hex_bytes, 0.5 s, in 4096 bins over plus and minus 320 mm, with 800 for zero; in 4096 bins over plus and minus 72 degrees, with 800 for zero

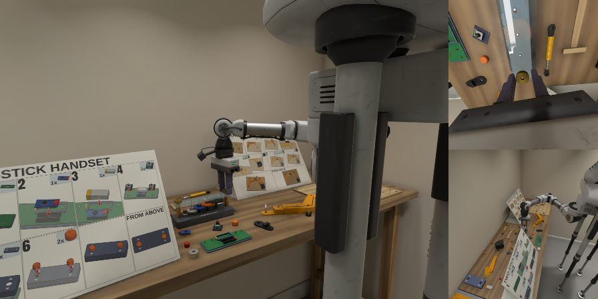R -5 293 866, 0 100 0, -58 0 82, 33. Base. Camera 379, -1 17 99, 100 3 0

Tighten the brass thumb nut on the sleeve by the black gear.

8008008007FB7FF18BB3C800800800
